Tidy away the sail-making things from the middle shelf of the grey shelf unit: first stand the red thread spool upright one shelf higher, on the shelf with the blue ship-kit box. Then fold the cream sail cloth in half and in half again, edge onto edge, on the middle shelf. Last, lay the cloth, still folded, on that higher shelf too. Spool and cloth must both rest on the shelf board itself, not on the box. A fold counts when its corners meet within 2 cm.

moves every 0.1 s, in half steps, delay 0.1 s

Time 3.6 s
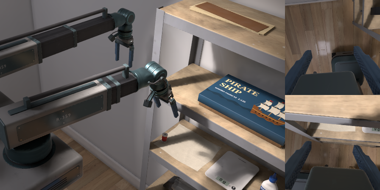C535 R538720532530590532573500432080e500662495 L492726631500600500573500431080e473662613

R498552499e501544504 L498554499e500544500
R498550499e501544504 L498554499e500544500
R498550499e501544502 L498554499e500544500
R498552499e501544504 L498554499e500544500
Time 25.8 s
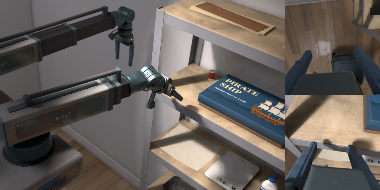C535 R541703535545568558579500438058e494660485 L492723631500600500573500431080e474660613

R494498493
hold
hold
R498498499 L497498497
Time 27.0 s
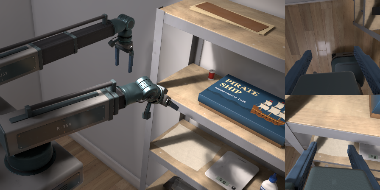C535 R540713533545568558579500438058e491669482 L492733631500600500573500431080e474669613

R498552499e504544505 L498554501e501544502
R499550498e503544503 L498554501e501544502
R499550498e503544503 L499556498e500544500
R499546498e501544502 L499554498e500544500
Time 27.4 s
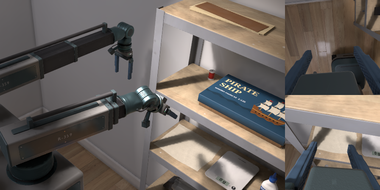C535 R540724533544569557579500438058e491679482 L492743631500600500573500431080e473679613

R498546499e500544500 L499552498e500544500
R498548499e501544502 L498556499e500544500
R498550499e501544502 L498556499e500544500
R499550498e501544502 L498556499e500544500
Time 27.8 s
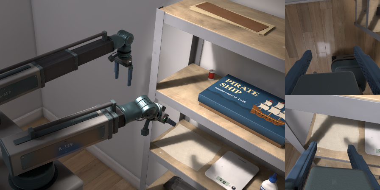C535 R540734533544569557579500438058e491689482 L492753631500600500573500431080e474689613

R499548498e501544502 L499556498e500544500
R498544499e500544500 L499552498e500544500
R498546499e500544500 L499554498e500544500
R498548499e501544502 L498554499e500544500
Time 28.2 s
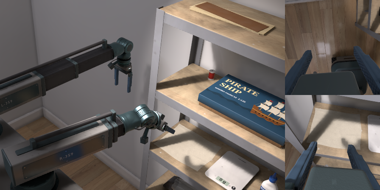C535 R540744533544569557579500438058e491699482 L492763631500600500573500431080e474699613

R499548498e502544501 L498554501e500544500
R499548498e501544502 L498554501e501544502
R499548498e501544502 L499554498e500544500
R498548499e501544502 L499554498e500544500
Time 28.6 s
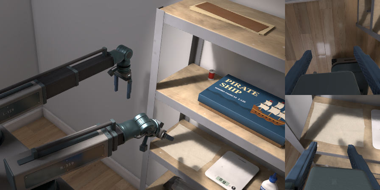C535 R540754533544569557579500438058e491709482 L492773631500600500573500431080e473709613

R498546501e501544502 L499552498e500544500
R498548501e501544502 L498554499e500544500
R499546498e501544502 L498552499e500544500
R499546498e500544500 L498554501e500544500
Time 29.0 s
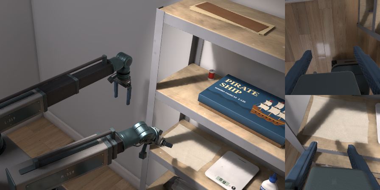C535 R540764533544569557579500438058e491719482 L492783631500600500573500431080e474719613

R498546499e500544500 L500552500e500544500
R498548499e501544502 L499554498e500544500
R499548498e501544502 L499554498e500544500
R499548498e502544501 L498554499e500544500
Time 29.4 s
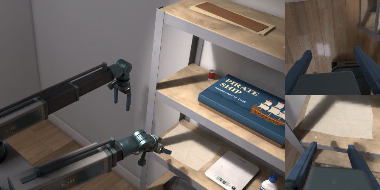C535 R540774533544569557579500438058e491729482 L492793631500600500573500431080e474729613

R498548499e501544502 L498554499e500544500
R498544499e500544500 L498550499e500544500
R500538500e498544499 L500544500e500544500
R499530498e497540497 L500536500e500540500
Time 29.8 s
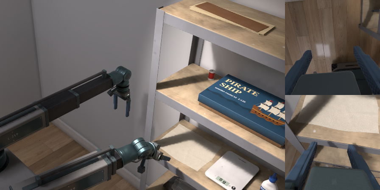C535 R540784533545569557579500438058e491739482 L492803631500600500573500431080e473739613

R498522499e498526499 L499524498e500526500
R498510499e500516500 L499512498e500516500
R500502500
hold
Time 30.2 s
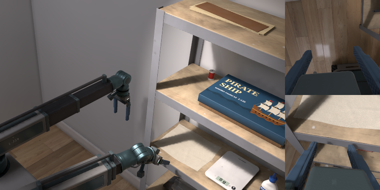C535 R540788533545568558579500438058e491746482 L492809631500600500573500431080e474746613

hold
R498498499
hold
L498498499500500500496
R512498499500508500500 L508498491502508491500
R529498500500516500500 L521494479502518479491
